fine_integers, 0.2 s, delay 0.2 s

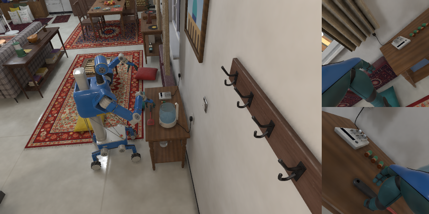R 512 14 34, 0 0 -100, 99 -17 0, 52, tips 15 13 125, 21 80 125, 4 80 125. L 386 493 261, 0 0 -100, -100 0 0, 96, tips 15 12 123, 21 -106 124, 4 -106 125. Base. Camera 320 -1717 1518, 14 75 -65, 98 -21 -4
51229,1386,3416,-23972,-20257,48,5188,1515,1331,12458,2103,8004,12543,420,8034,12507,38633,49277,26112,22209,-22206,-26,9600,1514,1197,12310,2121,-10564,12425,411,-10617,12530,0,0,0

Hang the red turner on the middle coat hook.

51260,1323,2947,-23973,-20252,26,3907,1519,1992,12460,2103,7673,12544,420,7823,12507,38628,49269,26112,22205,-22204,-42,9600,1512,1195,12311,2122,-10563,12425,411,-10617,12530,-2,8,0
